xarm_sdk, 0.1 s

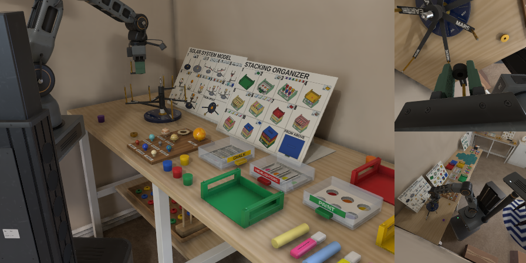R 398 -286 988, 0 0 -100, -97 -22 0, 25. Base. Camera -1048 -607 1285, 93 6 -37, 5 -100 -2
arm.set_servo_cartesian([397.6, -285.9, 987.6, -180.0, 0.3, -77.1])
arm.set_gripper_position(224)
base.move(0.0, 0.0, 0.0)

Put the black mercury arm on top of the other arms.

arm.set_servo_cartesian([408.3, -299.5, 992.1, -180.0, 0.3, -86.1])
arm.set_gripper_position(0)
base.move(-0.2, 0.0, 0.0)
